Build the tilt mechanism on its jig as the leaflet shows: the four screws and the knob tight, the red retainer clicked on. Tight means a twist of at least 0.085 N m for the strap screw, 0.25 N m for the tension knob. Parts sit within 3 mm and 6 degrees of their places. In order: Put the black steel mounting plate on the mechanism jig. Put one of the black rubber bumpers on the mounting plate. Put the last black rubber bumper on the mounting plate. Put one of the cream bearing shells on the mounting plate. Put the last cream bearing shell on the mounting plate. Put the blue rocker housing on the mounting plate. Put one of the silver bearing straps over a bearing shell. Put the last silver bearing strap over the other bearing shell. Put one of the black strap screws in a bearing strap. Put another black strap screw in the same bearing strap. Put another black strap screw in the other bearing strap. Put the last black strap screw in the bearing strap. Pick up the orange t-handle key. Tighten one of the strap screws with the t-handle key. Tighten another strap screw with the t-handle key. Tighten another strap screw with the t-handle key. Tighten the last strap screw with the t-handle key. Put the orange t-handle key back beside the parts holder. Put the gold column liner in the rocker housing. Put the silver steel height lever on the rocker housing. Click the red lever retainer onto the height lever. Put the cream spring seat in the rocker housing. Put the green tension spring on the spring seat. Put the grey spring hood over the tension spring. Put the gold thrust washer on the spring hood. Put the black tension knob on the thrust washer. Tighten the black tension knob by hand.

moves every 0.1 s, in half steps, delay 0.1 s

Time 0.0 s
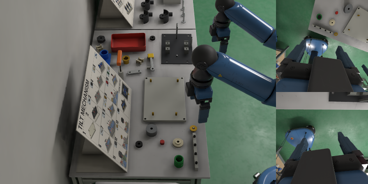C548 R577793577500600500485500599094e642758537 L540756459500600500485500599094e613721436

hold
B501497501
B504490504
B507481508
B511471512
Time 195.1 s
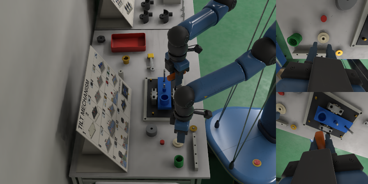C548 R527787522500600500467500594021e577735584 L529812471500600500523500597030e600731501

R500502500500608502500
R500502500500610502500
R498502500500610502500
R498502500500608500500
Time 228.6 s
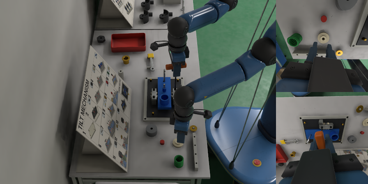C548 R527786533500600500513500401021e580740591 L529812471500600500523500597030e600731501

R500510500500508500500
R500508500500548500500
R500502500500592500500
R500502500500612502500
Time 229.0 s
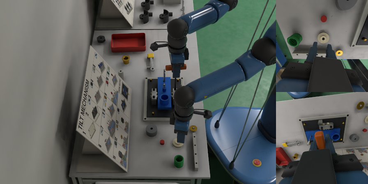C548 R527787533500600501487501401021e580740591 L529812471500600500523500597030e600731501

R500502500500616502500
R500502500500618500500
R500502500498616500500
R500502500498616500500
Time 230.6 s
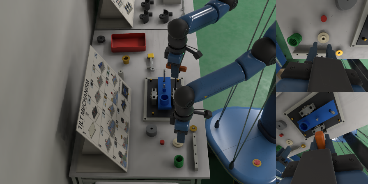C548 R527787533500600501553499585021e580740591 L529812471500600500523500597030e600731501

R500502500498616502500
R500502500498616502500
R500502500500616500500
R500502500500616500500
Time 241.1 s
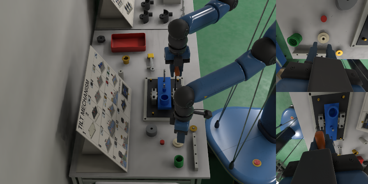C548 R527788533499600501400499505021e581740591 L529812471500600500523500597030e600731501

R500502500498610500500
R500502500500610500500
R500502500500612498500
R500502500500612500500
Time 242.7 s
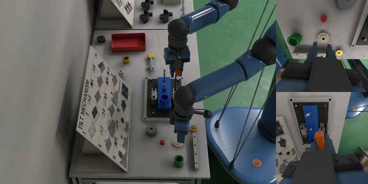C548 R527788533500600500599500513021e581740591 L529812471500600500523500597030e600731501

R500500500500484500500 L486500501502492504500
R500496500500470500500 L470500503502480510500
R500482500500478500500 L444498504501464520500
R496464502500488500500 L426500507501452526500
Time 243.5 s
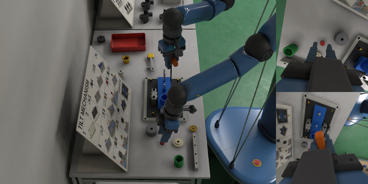C548 R520776536500600500588500548021e577738590 L510813473477597496480500598030e594726501

R400502550500408500500 L494512502
R396516550500404502500
R398538550500404502500
R402558548500408502500 L502500500
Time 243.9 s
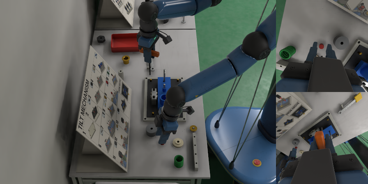C548 R495780549501600500527500596021e562731592 L509815473476597494479500598030e592724501

R424554539500430502500
R451538526500454502500
R476520511500476502500
R494506502500492502500
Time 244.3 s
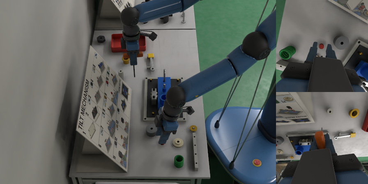C548 R483789555501600500488500599021e553725592 L509815473476597494479500598030e592724501

hold
hold
hold
hold
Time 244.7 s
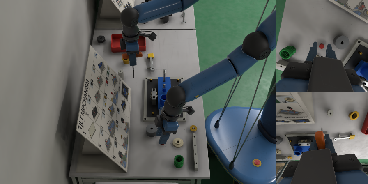C548 R483789555500600500488500599021e553725592 L509815473476597494479500598030e592724501

hold
R498500500
hold
hold
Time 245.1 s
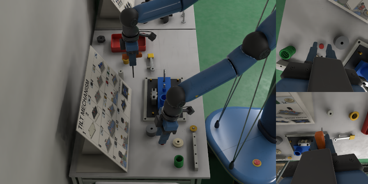C548 R483790555500600500488500599021e553725592 L509815473476597494479500598030e592724501

hold
hold
Re502512500 Le508518502
R502498500e502522500 L500498500e514534505
R502498500e502526500 Le516540505
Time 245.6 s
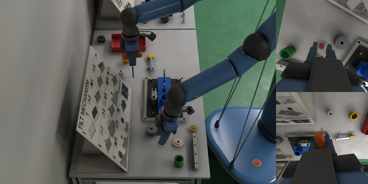C548 R483790555500600500488500599021e553726592 L509815473476597495479500598030e592726501

Re500528500 L500496500e514542505
Re500532500 Le516548505
Re498536498 Le514550505
Re498536498 Le510548504
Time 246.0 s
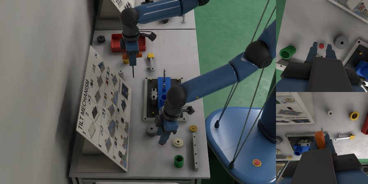C548 R483789555500600500488500599021e553732592 L509815473476597494479500598030e596736503

Re496536498 Le508546502
Re496534498 Le506544502
Re496532498 Le504542502
Re496528498 Le504536500
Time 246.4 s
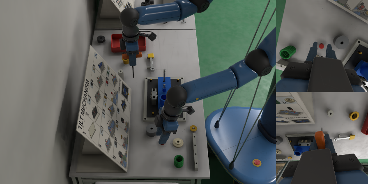C548 R483789555500600500488500599021e553740592 L509815473476597494479500598030e598746503

R500500500e496524498 L500502500e502530500
Re496518498 Le500522500
hold
hold
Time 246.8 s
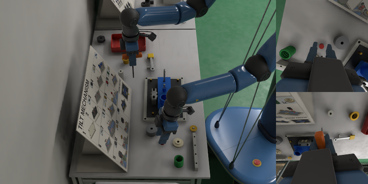C548 R483789555500600500488500599021e552746592 L509815473476597495479500598030e598753504

hold
hold
R498486502500488500500
R492472506500472500500
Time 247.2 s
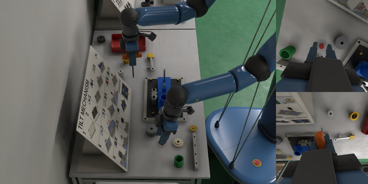C548 R483788555500600500484500599021e552746592 L509815473476597494479500598030e598753504

R484472511500448500500
R477482517500428500500
R469490523500414500500
R463496524500406500500
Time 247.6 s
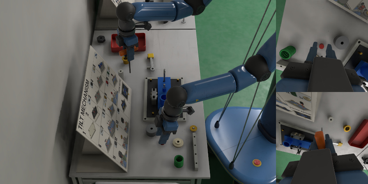C548 R477784558500600500437500578021e548742592 L509815473476597495479500598030e598753504

R463498524500404500500
R465498523500408502500
R473500517500422502500
R481502513500440500500
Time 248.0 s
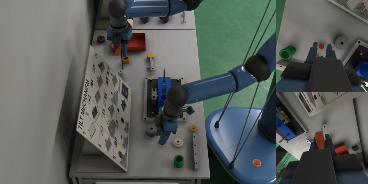C548 R470784563500600500402500521021e543738594 L509815473476597494479500598030e598753504

R492508508500462500500
R498516504500484502500
R500514502500496502500
R500506500
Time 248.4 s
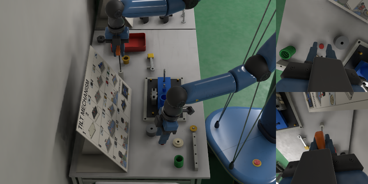C548 R468787564500600500400500504021e542737595 L509815473476597494479500598030e598753504

R500502500500500500500
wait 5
R502498500
hold
hold
R500498500
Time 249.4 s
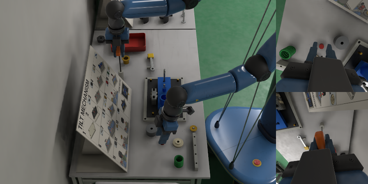C548 R468787564500600500400500504021e542738595 L509815473476597494479500598030e598753504

hold
R500500500
R500502500
R500506500
R500508500
R500512502
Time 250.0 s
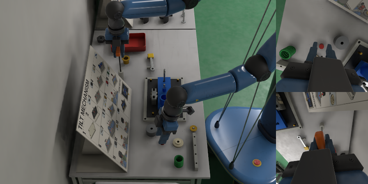C548 R468788564500600500400500504021e542737594 L509815473476597494479500598030e598753504

R500512502
R502510500
hold
hold
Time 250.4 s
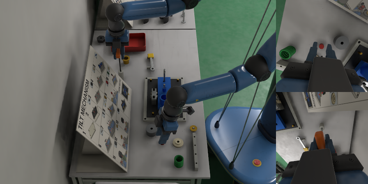C548 R468791564500600500400500504021e542738595 L509815473476597494479500598030e598753504

R500498500
hold
R500502500
R500510500
R500518500
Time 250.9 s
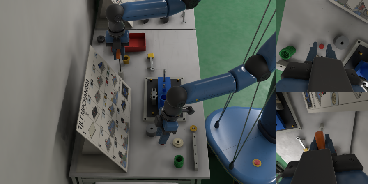C548 R468792564500600500400500504021e542738595 L509815473476597494479500598030e598753504

R502524500
R502528500
R500530500
R500526500
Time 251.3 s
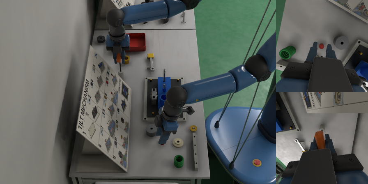C548 R468798564500600500400500504021e542738595 L509815473476597494479500598030e598753504

R500518500
R500510502500500500515
R500502502500500500513
R502500500
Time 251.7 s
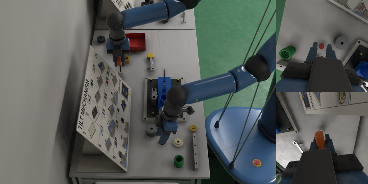C548 R468801564500600500400500504021e542738595 L509815473476597494479500598030e598753504

hold
hold
hold
R500490500
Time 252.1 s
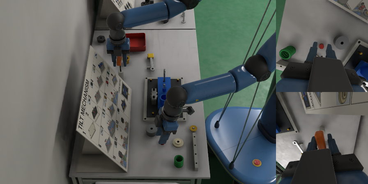C548 R468801564500600500400500504034e542738595 L509815473476597494479500598030e598753504

R500472500
R500448500
R500424500
R500410502500500502518
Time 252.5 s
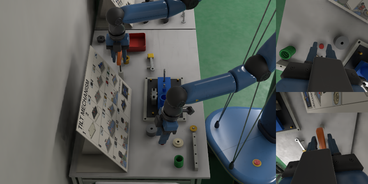C548 R468790564500600500400500504034e542738595 L509815473476597494479500598030e598753504

R502406508498500506500
R503412516496500510500
R505420522496500512500
R507454532496500512500
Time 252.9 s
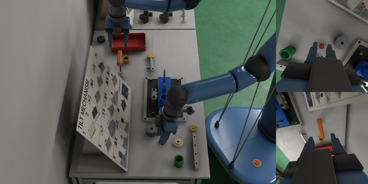C548 R469770567492600497400492504052e543739596 L509815473476597495479500598030e598753504

R508504540498500510500
R510546548500500508500
R510570554
R510580554
